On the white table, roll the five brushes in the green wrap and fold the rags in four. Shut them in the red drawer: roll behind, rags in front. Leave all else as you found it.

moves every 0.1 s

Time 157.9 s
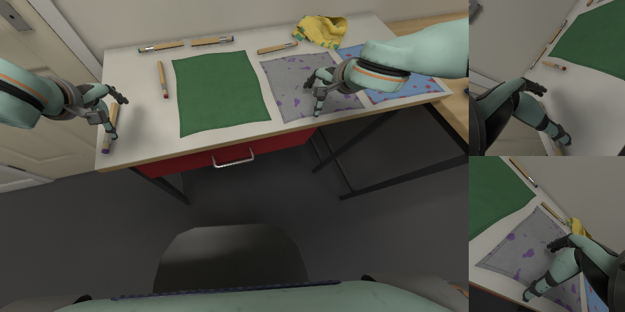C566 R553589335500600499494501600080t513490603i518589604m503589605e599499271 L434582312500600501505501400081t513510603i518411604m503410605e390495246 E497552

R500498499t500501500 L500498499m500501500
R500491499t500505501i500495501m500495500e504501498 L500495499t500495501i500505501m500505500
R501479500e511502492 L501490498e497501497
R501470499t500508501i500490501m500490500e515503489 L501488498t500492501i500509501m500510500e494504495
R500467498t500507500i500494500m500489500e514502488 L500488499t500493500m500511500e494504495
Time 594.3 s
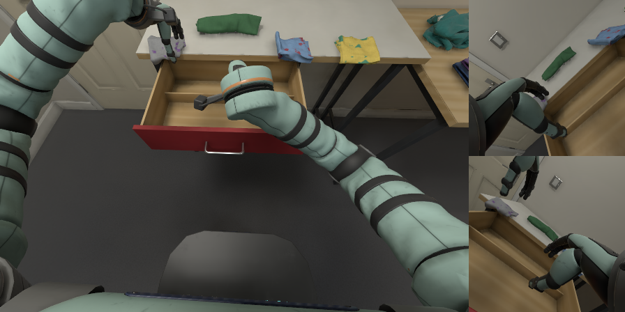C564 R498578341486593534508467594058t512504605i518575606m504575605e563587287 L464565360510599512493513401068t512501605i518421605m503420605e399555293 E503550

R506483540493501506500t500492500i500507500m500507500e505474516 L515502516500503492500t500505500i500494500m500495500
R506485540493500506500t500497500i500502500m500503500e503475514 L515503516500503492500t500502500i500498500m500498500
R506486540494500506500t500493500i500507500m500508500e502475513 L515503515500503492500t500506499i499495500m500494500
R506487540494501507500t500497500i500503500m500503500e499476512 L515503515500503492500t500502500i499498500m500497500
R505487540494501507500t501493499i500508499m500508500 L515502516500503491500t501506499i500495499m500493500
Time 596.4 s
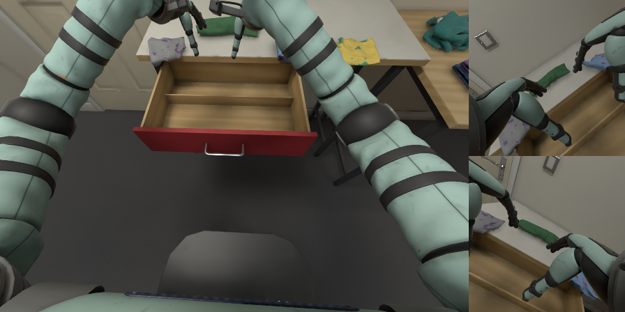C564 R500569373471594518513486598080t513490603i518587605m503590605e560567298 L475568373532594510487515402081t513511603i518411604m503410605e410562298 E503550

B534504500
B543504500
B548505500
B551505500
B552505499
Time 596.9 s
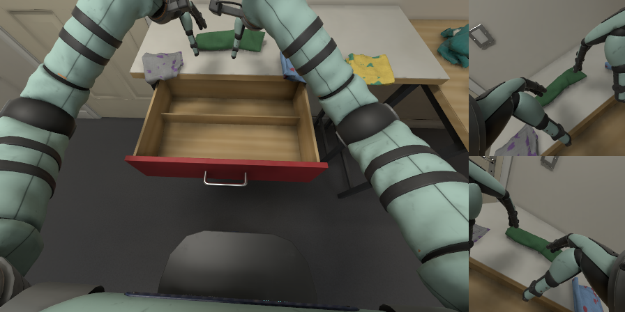C564 R500570372471594517513486598080t513490603i518587605m503590605e560566294 L475568372532594509487514402081t513511603i518411604m503410605e410562294 E503550

B549505499
B543504500
B534503500
B523503500
B512501500
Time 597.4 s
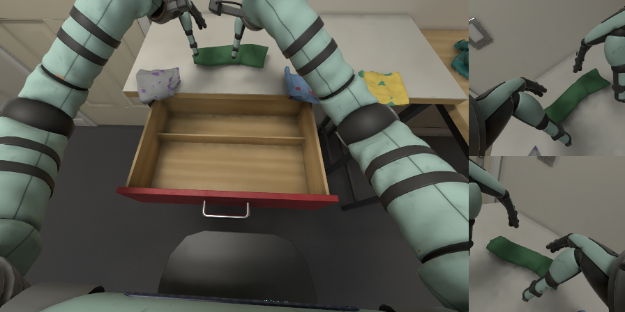C564 R500570371471594517513486598080t513490603i518587605m503590605e560566295 L475568371532594509487514402081t513511603i518411604m503410605e409561295 E503550

hold
hold
hold
hold
hold
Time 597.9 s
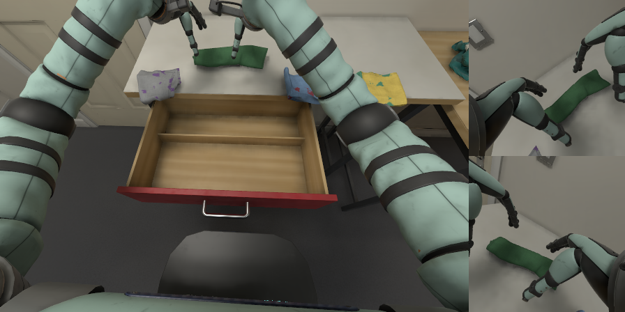C564 R500570372471594517513486598080t513490603i518587605m503590605e560566297 L475568372532594509487514402081t513511603i518411604m503410605e410562297 E503550

hold
hold
R504502507499497500500 L504502505499497500500
R507507517497495500500 L507508513497495500500
R508509522497494501500 L508511517497494500500
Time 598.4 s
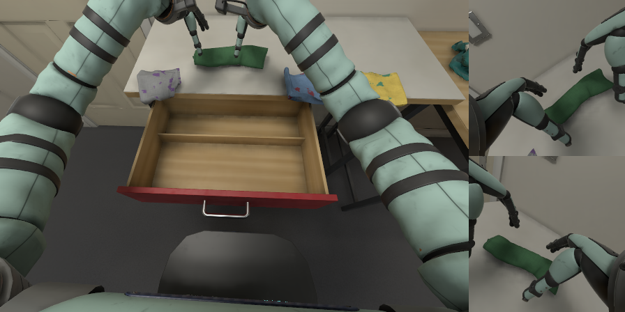C564 R502572377471595513508489599080t513490603i518587605m503590605e560565298 L477571377532594508492511401081t513511603i518411604m503410605e413561299 E503550

R507509522497493501500 L507511518497493501500
R507509521497493500500 L507510517497493501500
R507508521497494500500 L506509515497493500500
R507508520497494500500 L506508515498493500500
R506509518498494500500 L505509514498494500500
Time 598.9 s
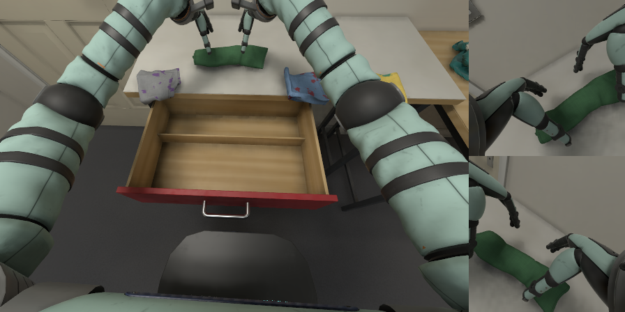C564 R505578389470595502496497600080t513490603i518587605m503590605e555557300 L480577386530595506504505400081t513511603i518411604m503410605e423560303 E503550

R504512511499497501500 L504512508498496500500
R502514503 L502515501
R500514499499500500500 L500514499499500500500
R500514498 L500513500499500500500
R500508498 L501507500
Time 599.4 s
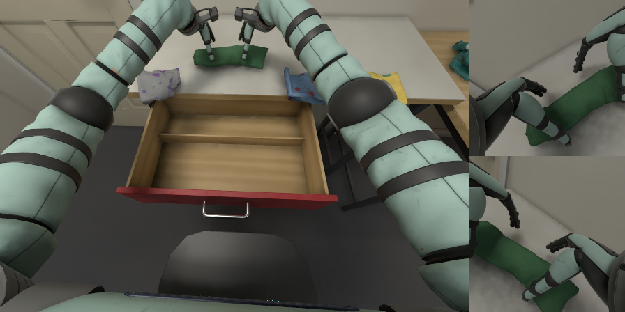C564 R505587391469595499494499600080t513490603i518587605m503590605e551556300 L481586388530595504507502400081t513511603i518411604m503410605e427562303 E503550

hold
hold
L500498498
hold
R501498497
R501500497 L500501498
